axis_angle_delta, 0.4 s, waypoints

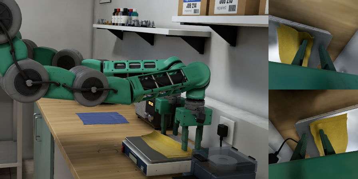R 608 -146 66, 0 0 -100, -100 0 0, 38. L 608 13 66, 0 0 -100, 100 0 0, 37. Base. Camera 3 -1151 460, 36 92 -17, 93 -35 6

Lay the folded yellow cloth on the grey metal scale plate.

right position: -1.7 0.0 4.8; rotation: 0.09 -0.47 -0.88 0.1; gripper: 6.6
left position: -1.7 0.0 4.7; gripper: 6.6
base: 0.0 0.0 0.0
